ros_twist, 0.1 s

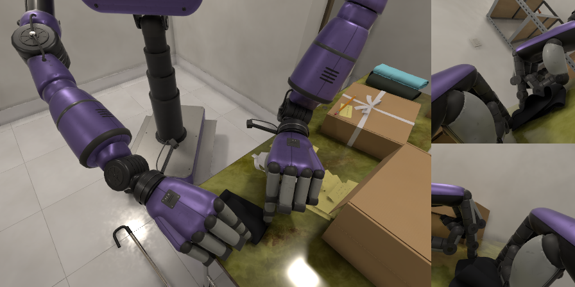R 879 434 781, 12 75 -65, 58 48 66, 0, tips 37 77 140, 30 82 217, 10 76 130, -18 70 116, -38 68 105. L 829 502 785, 69 -12 -72, -71 12 -70, 0, tips 37 -77 140, 31 -77 215, 11 -76 130, -17 -70 115, -39 -68 104. Camera 1140 381 1355, -71 -5 -71, -9 100 1

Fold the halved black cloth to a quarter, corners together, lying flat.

right_twist: {linear: {x: 0.000, y: 0.000, z: 0.000}, angular: {x: 0.00, y: 0.00, z: 0.00}}
right_gripper: {position: 0.000}
right_thumb: {thumb_x: 0.000, thumb_y: 0.000, thumb_z: 0.000}
right_index: {index_x: -0.002, index_y: 0.012, index_z: 0.003}
right_middle: {middle_x: 0.000, middle_y: 0.000, middle_z: 0.000}
right_ring: {ring_x: 0.000, ring_y: 0.000, ring_z: 0.000}
right_little: {little_x: 0.000, little_y: 0.000, little_z: 0.000}
left_twist: {linear: {x: 0.000, y: 0.000, z: 0.000}, angular: {x: 0.00, y: 0.00, z: 0.00}}
left_gripper: {position: 0.000}
left_thumb: {thumb_x: 0.000, thumb_y: 0.000, thumb_z: 0.000}
left_index: {index_x: 0.004, index_y: 0.009, index_z: -0.001}
left_middle: {middle_x: 0.000, middle_y: 0.000, middle_z: 0.000}
left_ring: {ring_x: 0.000, ring_y: 0.000, ring_z: 0.000}
left_little: {little_x: 0.000, little_y: 0.000, little_z: 0.000}
